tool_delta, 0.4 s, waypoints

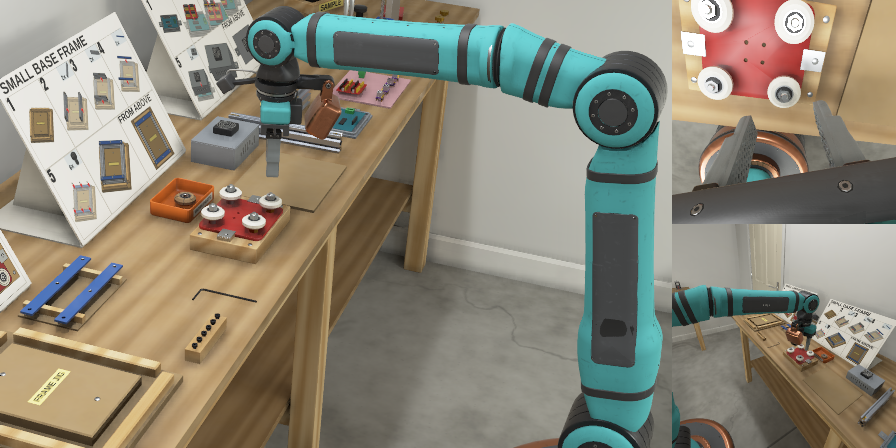R -51 813 1732, 0 100 0, -6 0 100, 51. Camera 944, 3 47 88, 100 -7 0

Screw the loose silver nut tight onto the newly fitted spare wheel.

R500500445500500500558
